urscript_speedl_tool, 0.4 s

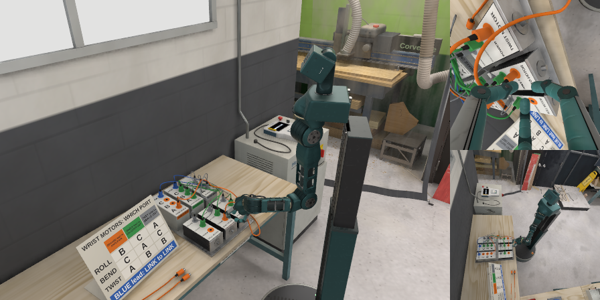R 17 1111 1344, -44 83 33, -20 26 -94, 26, tips 0 -22 152, 18 11 151, -19 11 151. Base. Camera 1252, -1 48 88, 100 2 0

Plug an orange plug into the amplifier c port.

speedl(in_tool([0.001, 0.008, -0.015, -0.26, -0.01, 0.51]), a=5)
rq_move(205)
set_thumb([0.000, -0.011, 0.005])
set_index([0.014, 0.009, 0.008])
set_middle([-0.014, 0.009, 0.008])
set_base([0.000, 0.000, 0.000])
